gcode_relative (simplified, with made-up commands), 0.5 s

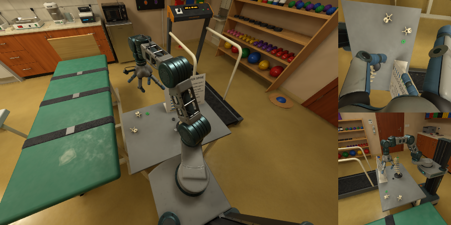R 633 53 371, -1 0 -100, 77 -64 0, 62, tips 0 -40 157, 124 0 138, 0 41 158, -124 0 138. Base. Head -22 52. Camera 10 135 855, 58 -23 -78, -37 -93 0

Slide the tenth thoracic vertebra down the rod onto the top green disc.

G91 G1 X51.1 Y59.0 Z-76.6 A0.0 B0.2 C-14.0 S62.1
